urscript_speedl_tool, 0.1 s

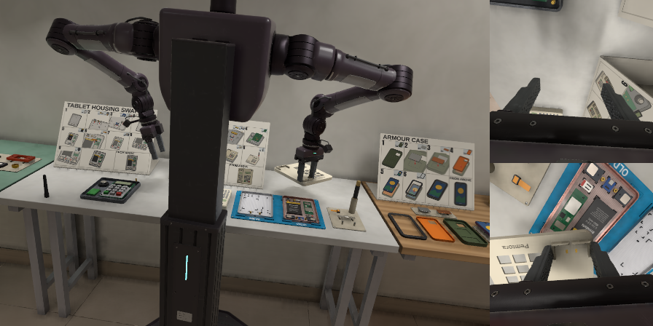R 284 490 1237, 0 100 0, -81 0 -59, 53. L -309 478 1335, 31 95 -2, 7 0 100, 88. Base. Camera 1400, 3 34 94, 100 -9 0

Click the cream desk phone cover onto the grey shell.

speedl(in_tool([0.011, 0.068, 0.003, 0.04, 0.00, 0.54]), a=5) # right
rq_move(154) # right
speedl(in_tool([0.000, 0.000, 0.000, 0.00, 0.00, 0.00]), a=5) # left
rq_move(50) # left
set_base([0.000, 0.000, 0.00])
